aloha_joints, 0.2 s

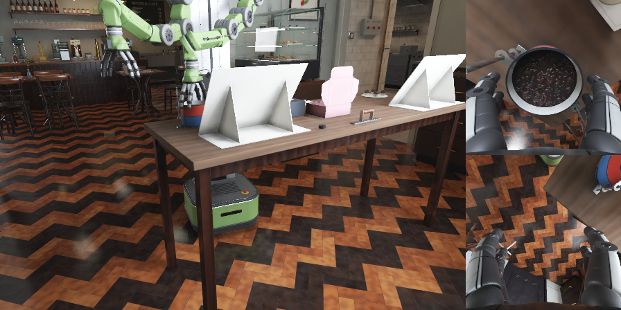R joints 46 2 65 48 116 153 22, 409 -535 1052, 0 0 -100, 67 74 0, 126, tips 18 -74 147, 18 74 147, -18 74 147, -18 -74 147. L joints -49 46 10 29 147 104 -26, 464 -244 918, 0 1 -100, 73 -68 -1, 126, tips 18 78 145, 18 -77 145, -18 -78 144, -18 78 144. Torso joints 823. Base. Camera 1781 -541 1160, -88 32 -34, 34 94 -2
[-0.856, 0.807, 0.177, 0.513, 2.570, 1.814, -0.459, 1.00, 0.018, 0.078, 0.145, 0.018, -0.077, 0.145, -0.018, -0.078, 0.144, -0.018, 0.078, 0.144, 0.800, 0.037, 1.134, 0.839, 2.017, 2.674, 0.385, 1.00, 0.018, -0.074, 0.147, 0.018, 0.074, 0.147, -0.018, 0.074, 0.147, -0.018, -0.074, 0.147, 0.823, 0.000, 0.000, 0.000]

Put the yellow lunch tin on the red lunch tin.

[-0.856, 0.717, 0.361, 0.576, 2.458, 2.036, -0.571, 1.00, 0.018, 0.078, 0.144, 0.018, -0.077, 0.145, -0.018, -0.077, 0.144, -0.018, 0.078, 0.144, 0.800, 0.035, 1.136, 0.840, 2.016, 2.675, 0.384, 1.00, 0.018, -0.074, 0.147, 0.018, 0.074, 0.147, -0.018, 0.074, 0.147, -0.018, -0.074, 0.147, 0.823, 0.000, 0.000, 0.000]
